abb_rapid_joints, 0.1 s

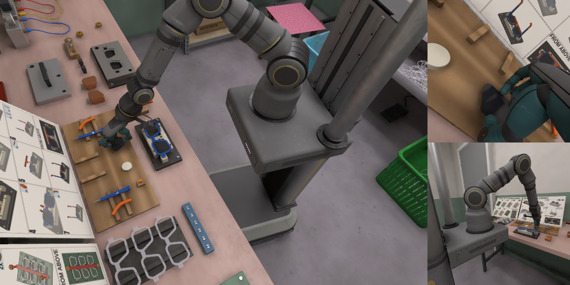R joints 31 50 21 104 -30 -5 -1, 546 -59 815, 0 0 -100, 99 16 0, 22, tips 13 15 91, 14 62 91, 5 36 55. Torso joints 587. Base. Camera 461 498 1580, -23 -52 -82, -95 29 9
MoveAbsJ [31.4,50.2,21.1,103.7,-29.8,-4.8,-0.9], vmax, fine, tool0;
g_MoveTo 21.7;
Set_thumb [13.4,15.2,90.6];
Set_index [13.6,62.4,91.3];
Set_middle [5.4,36.5,54.9];
Set_torso [587.4];
Set_base [0.0,0.0,0.0];

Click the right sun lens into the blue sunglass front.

MoveAbsJ [34.2,46.2,24.0,106.2,-30.1,-2.5,-0.6], vmax, fine, tool0;
g_MoveTo 6.7;
Set_thumb [13.3,18.5,89.6];
Set_index [13.7,58.1,90.3];
Set_middle [5.4,36.4,54.7];
Set_base [0.1,0.2,0.0];
